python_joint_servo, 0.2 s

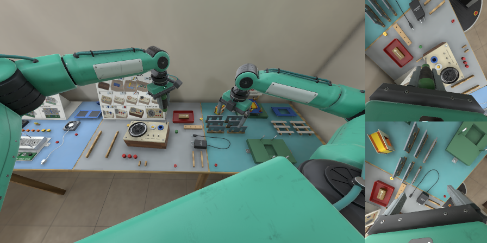R joints 76 79 -73 129 90 -94 -61, 424 -373 184, 0 0 -100, -94 -34 0, 110. L joints 103 3 -99 80 105 -84 -83, 576 -100 223, -3 0 -100, -39 92 1, 29. Torso joints 624. Base. Head -20 49. Camera 128 -29 610, 62 -23 -75, -34 -94 0
right.servo_j([1.330, 1.377, -1.269, 2.246, 1.571, -1.645, -1.056])
right.gripper.move(0.110)
left.servo_j([1.791, 0.056, -1.733, 1.388, 1.840, -1.472, -1.445])
left.gripper.move(0.029)
torso.move(0.624)
base.move(0.000, 0.000, 0.000)
head.move(-0.351, 0.849)

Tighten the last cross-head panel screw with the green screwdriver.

right.servo_j([1.330, 1.376, -1.269, 2.244, 1.572, -1.646, -1.057])
left.servo_j([1.763, 0.058, -1.702, 1.387, 1.806, -1.502, -1.945])
left.gripper.move(0.000)
head.move(-0.352, 0.849)
